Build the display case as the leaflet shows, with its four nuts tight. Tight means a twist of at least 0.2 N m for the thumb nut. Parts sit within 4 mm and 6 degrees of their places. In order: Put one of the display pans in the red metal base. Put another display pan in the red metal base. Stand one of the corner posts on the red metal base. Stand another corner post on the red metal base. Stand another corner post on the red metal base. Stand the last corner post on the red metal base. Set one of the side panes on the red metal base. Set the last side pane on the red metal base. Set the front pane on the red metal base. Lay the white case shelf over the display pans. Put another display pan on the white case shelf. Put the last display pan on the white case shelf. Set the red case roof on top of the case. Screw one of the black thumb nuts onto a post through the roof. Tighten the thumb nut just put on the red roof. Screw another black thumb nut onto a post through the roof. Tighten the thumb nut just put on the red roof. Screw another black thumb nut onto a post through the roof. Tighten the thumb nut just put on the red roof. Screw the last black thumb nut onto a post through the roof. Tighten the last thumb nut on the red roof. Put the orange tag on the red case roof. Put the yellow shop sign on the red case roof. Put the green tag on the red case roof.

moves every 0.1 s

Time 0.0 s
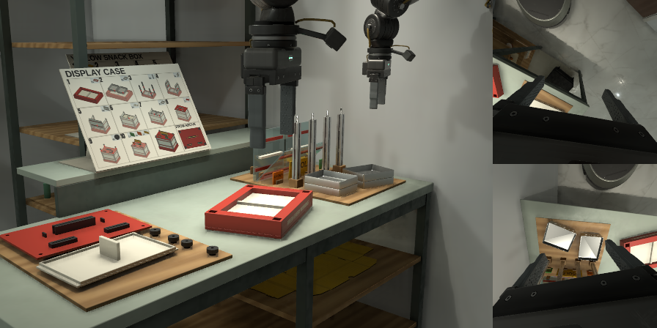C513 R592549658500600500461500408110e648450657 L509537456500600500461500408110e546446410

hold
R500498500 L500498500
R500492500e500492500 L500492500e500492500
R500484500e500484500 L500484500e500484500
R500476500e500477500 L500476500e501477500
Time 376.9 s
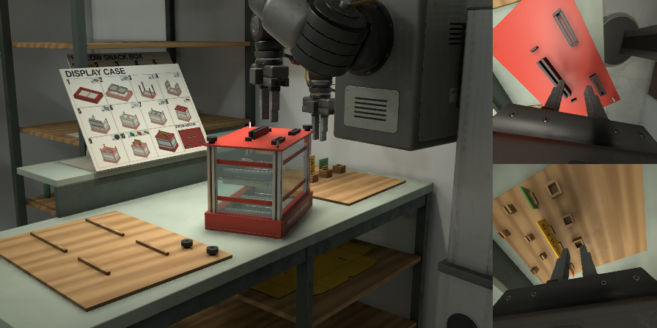C513 R556579690500600500562500422020e604488659 L511549590500600501544501410038e476451546

L471500467499478500500e473498469
L470499469499479500500e474500468
L469499469499479500497e474501465
L469499468500479500500e475501463
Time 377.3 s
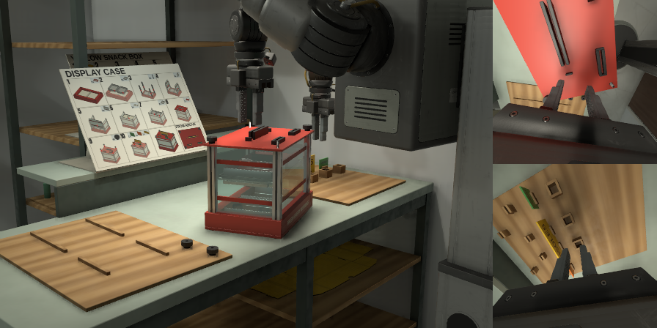C513 R556579690500600500562500422020e604488659 L499549577500600500568500427041e465451533

L470499467500479500500e477501462
L471498466500479500500e479501461
L473498466499479500500e481502460
L472500467499479500500e483504460
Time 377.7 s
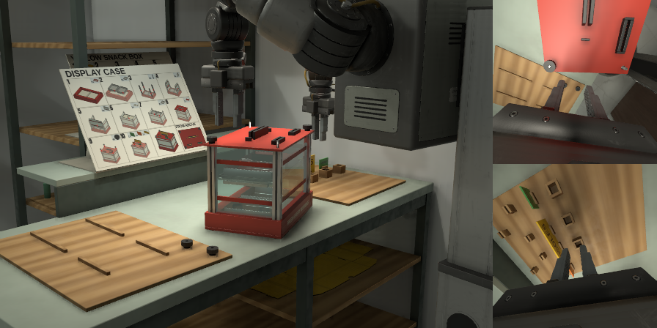C513 R555579690500600500562500422020e604488659 L487548564500600500587500450038e456452518

L472502469499479500500
L472502469500479500504
L472502469500479500500
L475504471500480500500
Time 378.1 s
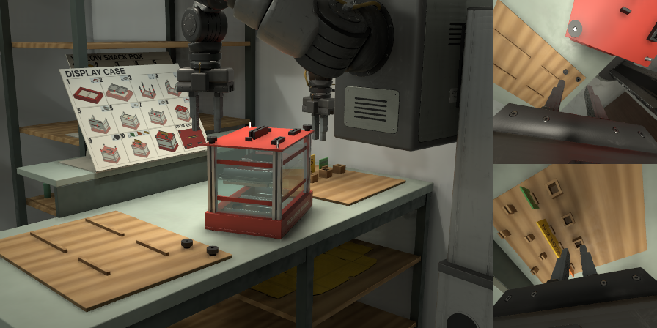C513 R556579690500600500562500422020e604488659 L476549552501600500597499477042e450455501

L478507475500481501500
L482513480499481501500e493511480
L486519486499481500500e493513488
L491526490500481500500e491520495
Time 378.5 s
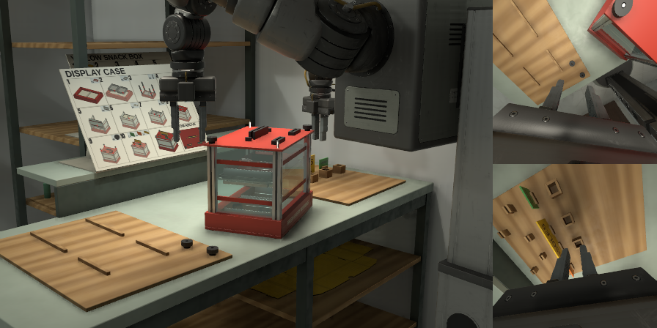C513 R556579690500600500562500422020e604488659 L469553544500600500600500500042e446460492

L495531493500480500503e487529499
L497538495500480500500e487533506
L498542498500480500500e490531510
L500543500500479500495e492532512
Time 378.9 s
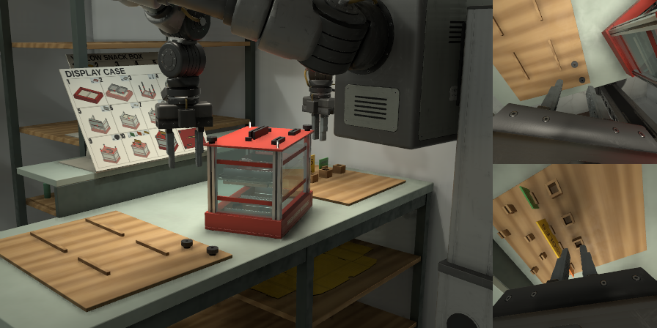C513 R555579690500600500562500422020e604488659 L467568542501600500595499530045e442472493

L501542500500479501500e492538509
L500539501500480501500
L499539501500480500500
L500536502501482500500
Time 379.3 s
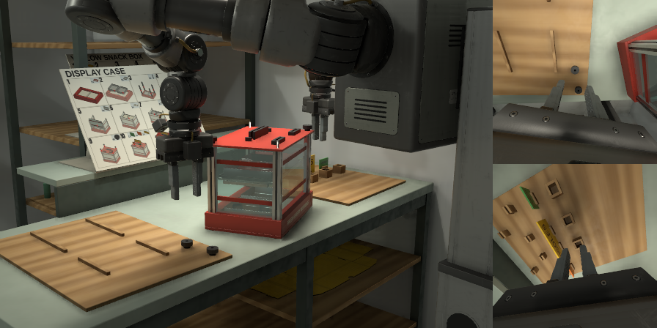C513 R556579690500600500562500422020e605488659 L467584542500600499583500556040e439485497

L501533501501484500500e497529506
L501528501501488500500e498529502
L500525499500490500500e498525499
L500524498500493500500
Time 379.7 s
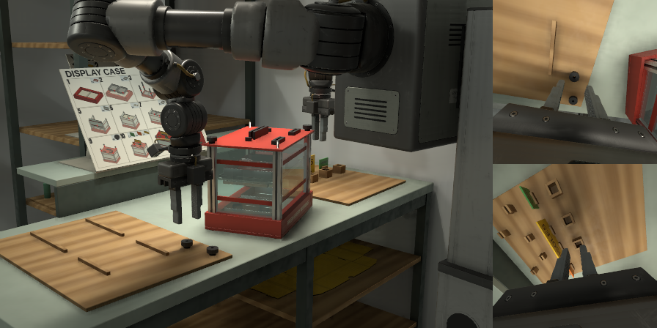C513 R556579690500600500562500422020e604489659 L467596542500600500572500569040e438496499

L500521499500495500500
L500519500
L500513501
L500507500
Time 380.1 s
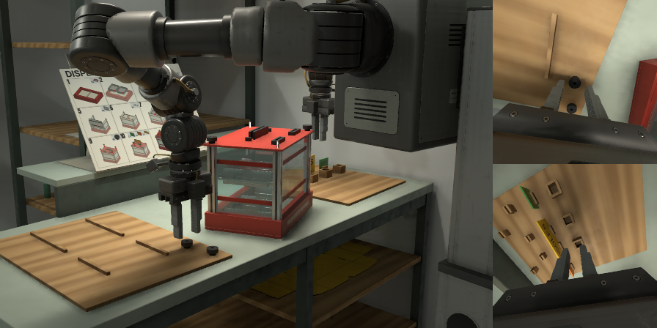C513 R556579690500600500562500422020e604488659 L467604542501600500568500573040e438502500

L500503500
hold
hold
hold
L500503500
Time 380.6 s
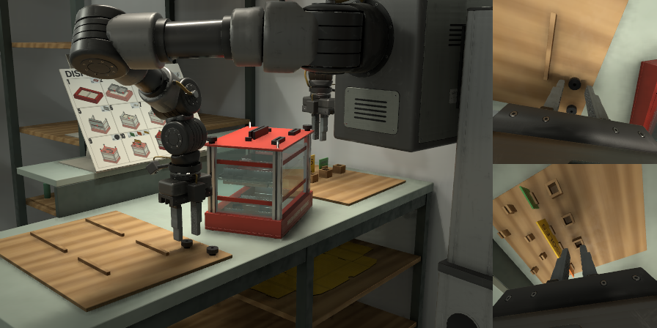C513 R556579690500600500562500422020e604488659 L467605542500600500568500573040e438502500

L500507500
L500509499
L500509499
L500508499
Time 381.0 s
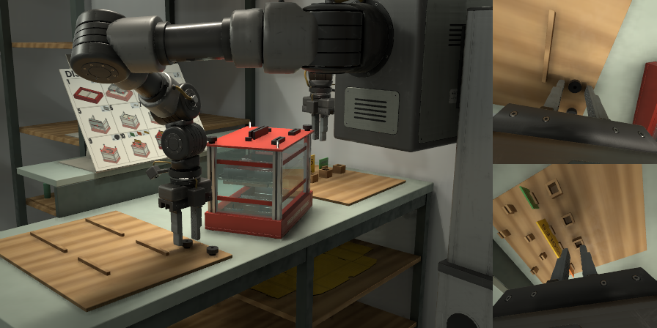C513 R556579690500600500562500422020e604488659 L467608542501600500568500573040e438504500

L500507500
hold
hold
L500500500
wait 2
L500500500500500500495
hold
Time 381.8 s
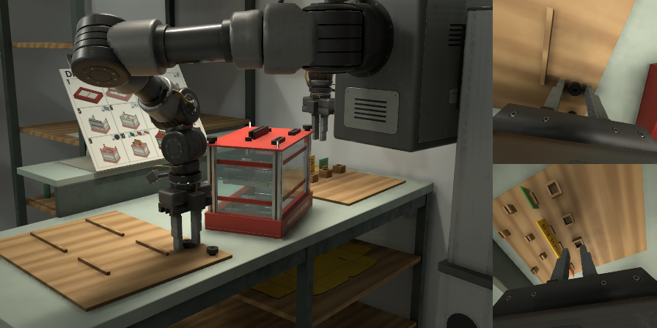C513 R556579690500600500562500422020e604488659 L467610542500600500568500573040e438506501

hold
L500500500500500500505
L500500500500500500505
L500500500500500500505
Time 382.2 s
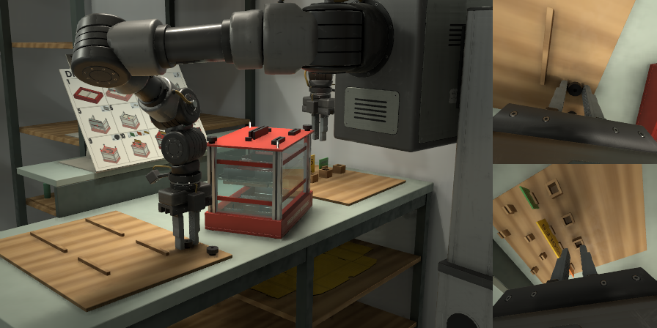C513 R556579690500600500562500422020e604488659 L467610542501600500568500573030e438506501

L500500500500500500505
L500499500500500500505
L500499500500500500505
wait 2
L500500500501500500505
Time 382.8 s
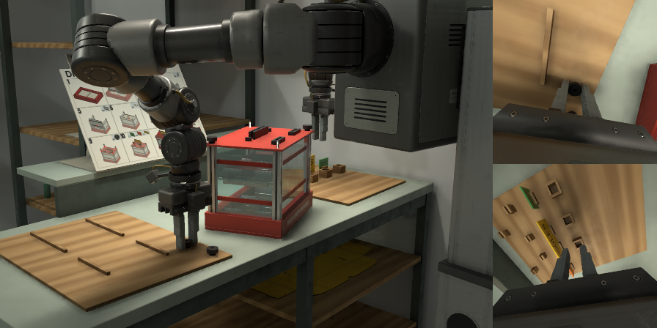C513 R556579690500600500562500422020e604488659 L467610542501600500568500573024e438506501

hold
hold
hold
L500493499
L500486499499499500500
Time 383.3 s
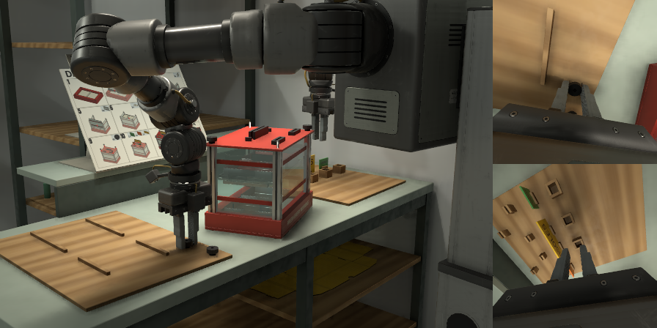C513 R555579690500600500562500422020e604488659 L467609542501600500568499573024e438505500

L500481500500497501500
L501480500500495500500
L501478500500491500500e500483499
L500475500499488500500
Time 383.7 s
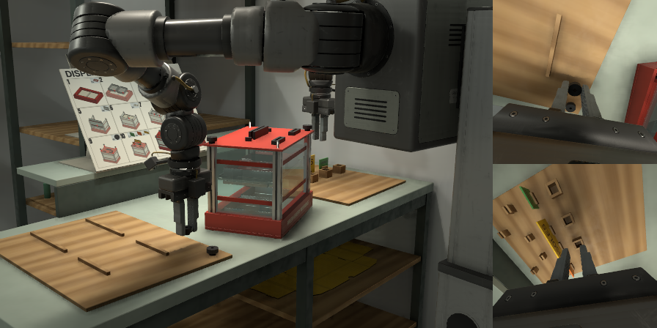C513 R556579690500600500562500422020e604488659 L467601542500600501563499578024e438500498

L500469501499484500500
L501464501500482500500
L501460500500480500500
L501459498500479500500
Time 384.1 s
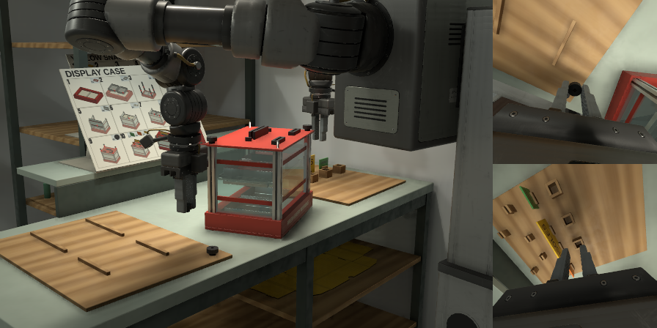C513 R556579690500600500562500422020e604488659 L467588542500600501543499590024e438491496

L500458497499478500500
L499458498499479500500e503471490
L498458499499479499500e506468490
L498459500500479499500e508464491
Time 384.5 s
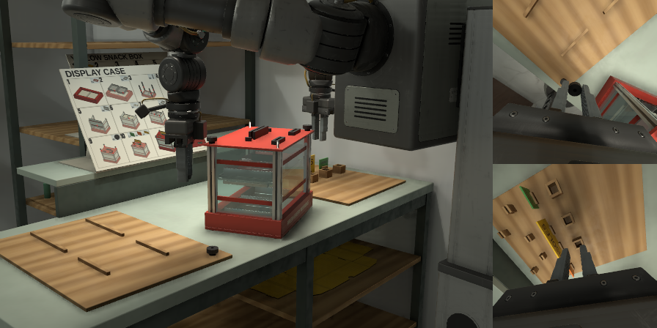C513 R555579690500600500562500422020e604488659 L467571541500600500514500599024e440480492

L499460500500479500500e509466491
L500461501500480500500e508471494
L502466505499480500500e508477499
L503472510500481500500e509476505
